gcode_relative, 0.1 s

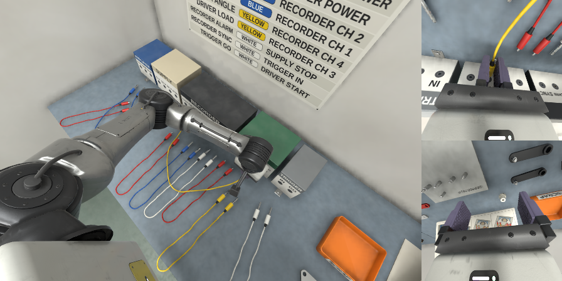R 356 -446 957, 0 0 -100, 0 100 0, 94. L 440 129 878, 9 1 -100, -9 100 0, 12. Base. Head 50 62. Camera 202 49 1511, 30 36 -88, 77 -64 0

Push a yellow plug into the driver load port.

T2 G91 G1 X2.1 Y0.4 Z0.1 A0.0 B0.0 C0.0 S0.0
